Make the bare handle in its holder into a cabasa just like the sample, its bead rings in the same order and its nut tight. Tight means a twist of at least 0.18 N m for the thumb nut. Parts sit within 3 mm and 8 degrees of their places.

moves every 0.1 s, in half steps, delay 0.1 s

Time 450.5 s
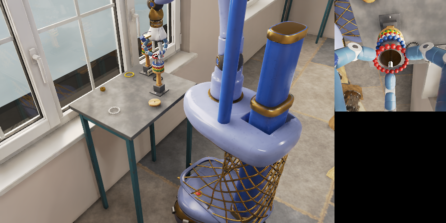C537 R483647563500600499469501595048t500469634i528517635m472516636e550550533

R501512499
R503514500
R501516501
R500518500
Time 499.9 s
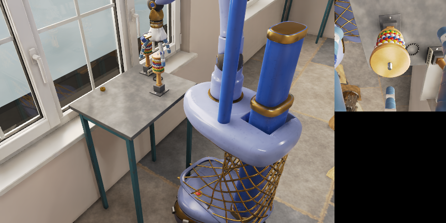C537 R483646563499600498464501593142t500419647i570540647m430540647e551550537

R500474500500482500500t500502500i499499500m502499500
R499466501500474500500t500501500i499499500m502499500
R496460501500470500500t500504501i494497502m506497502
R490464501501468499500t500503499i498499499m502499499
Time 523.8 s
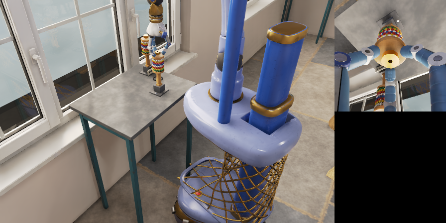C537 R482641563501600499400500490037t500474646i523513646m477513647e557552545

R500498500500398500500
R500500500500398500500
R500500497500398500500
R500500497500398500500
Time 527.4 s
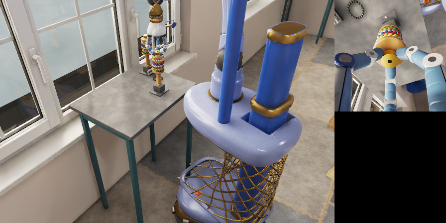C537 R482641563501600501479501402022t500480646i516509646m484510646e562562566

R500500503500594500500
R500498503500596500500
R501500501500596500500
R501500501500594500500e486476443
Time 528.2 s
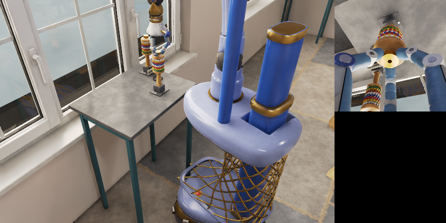C537 R483641563501600499400501510022t500480646i516509645m484510646e555551540

R501500501500596500500
R500500500501596501500
R500500500501594501500
R501500501500594500500
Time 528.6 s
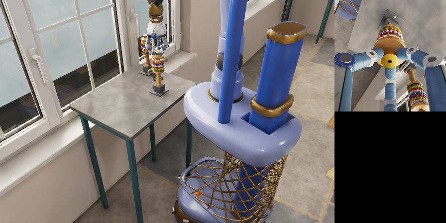C537 R483641563500600499439500579022t500480646i516509646m484510646e552549533

R500500500500594500500
R500500500500594500500
R501500499500596500500
R503500500500596500500
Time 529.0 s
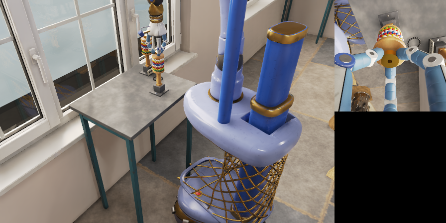C537 R483641563500600500498500600022t500480646i516509646m484510646e551549531

R501500501500594500500
R500500500500594500500
R501500499500596500500
R501500499500596500500
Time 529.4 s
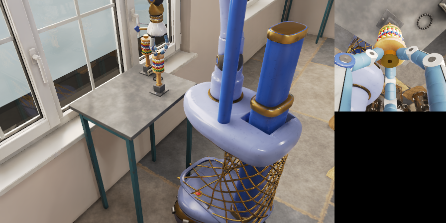C537 R483641563499600500564501577022t500480646i516509645m484510646e551549530

R501500499500592500500
R501500499500576500500
R500500500500554500500
R500500500500528500500
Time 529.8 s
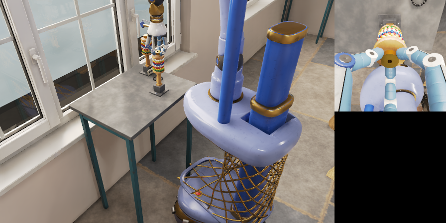C537 R483641562499600500595501530022t500480646i516509645m484510646e551549529

Ri486495494
hold
hold
Rt500505498i493497497m506496497
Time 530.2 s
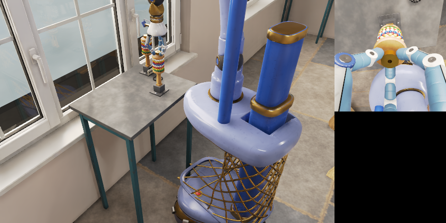C537 R483641562499600500596501526023t500480646i516510646m483510646e551549529

Rt500499500i500499500m501500500
Ri501500500m500501500
Rt500498500i502501500m499501500
R500500500t500498500i502501500m498501500
Rt500498500i502502500m498501500
Rt500497500i503502500m497502500
Rt500498500i502501500
Rt500499500i502501500m497502500
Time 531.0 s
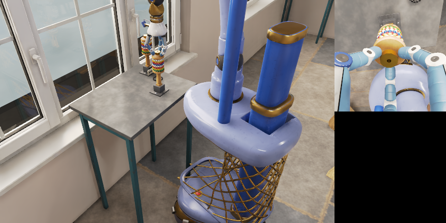C537 R483641562499600500596501526032t500475646i520512646m480512646e551549529

Rt500499500i502501500
R500500500500490500500m498501500
R501500501500470500500
R501498501500444500500
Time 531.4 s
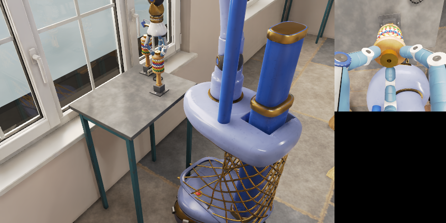C537 R483641563499600500593501536035t500474646i522513646m478513646e551549529

R499498501500420500500i501500501e504500507
R499500501501406501500t500499501
R500500503500402500500
R500500500500402500500
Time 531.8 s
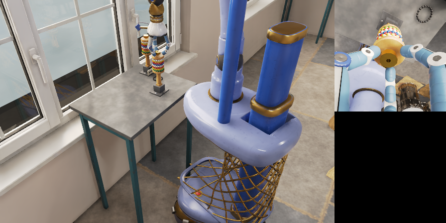C537 R483641563499600500551500586036t500473647i523513647m478513646e551549530

R499500501500402500500e504502510
R500500500500402500500
R501500501500402500500
R500500500500402500500
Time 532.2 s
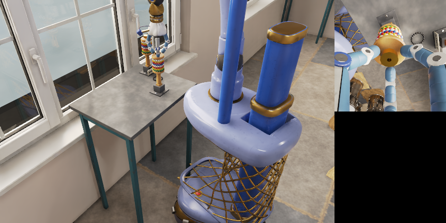C537 R483641563499600500478500598037t500473647i523513647m478513646e552549531

R499498499500402500500e506500517
R499498499500402500500
R500500500500402500500
R499500499500402500500
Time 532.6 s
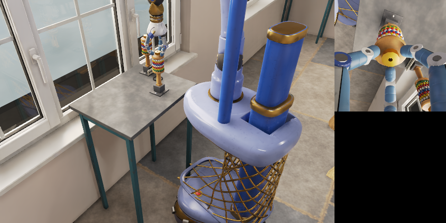C537 R483641563500600499418500557037t500473647i523513647m478513646e553549534

R500500500500402500500
R500500500500402500500e517510542
R500500500501402499500
R500498500500402500500
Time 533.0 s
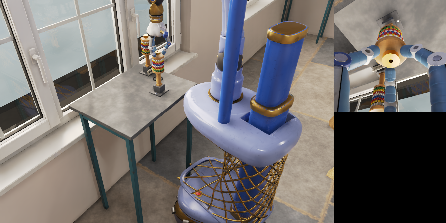C537 R483641564500600500401500486037t500473647i523513647m478513646e556551542

R500498497500402500500
R501500499500404500500
R501500499500404500500
R501500499501402499500e514536573
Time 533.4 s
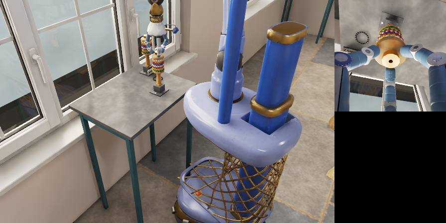C537 R482641563500600500437500422037t500473647i523513647m478513646e561556556

R500500500501402499500
R500500500499402499500
R500500500500402500500
R500500500500402500500
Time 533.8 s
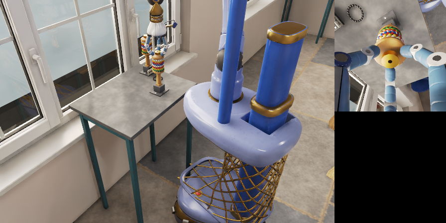C537 R482641563500600501516501401037t500473647i523513647m478513646e563565571

R501500499500404500500
R500500500500414500500
R501500501501434499500
R500500500501458499500
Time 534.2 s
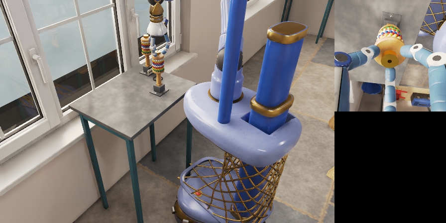C537 R482641563500600501565500424037t500473647i523513647m478513646e562574581

R501500499500482500500
hold
R500500500
Rt500502499i497499499m501499500
